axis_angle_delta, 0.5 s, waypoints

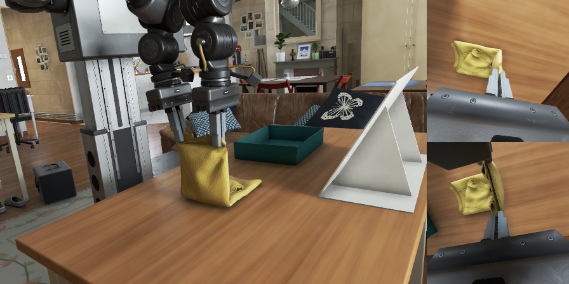R 402 -81 163, 17 4 -98, 19 -98 0, 3. L 511 -61 162, -5 -1 -100, 18 -98 0, 4. Base. Camera 1032 -541 338, -72 65 -24, 68 73 -8

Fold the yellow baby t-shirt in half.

right position: -0.3 1.2 0.4; rotation: -0.92 -0.39 -0.04 0.8; gripper: 0.1
left position: -0.2 1.2 0.5; rotation: -0.91 -0.40 -0.12 0.8; gripper: 0.1
base: 0.0 0.0 0.0
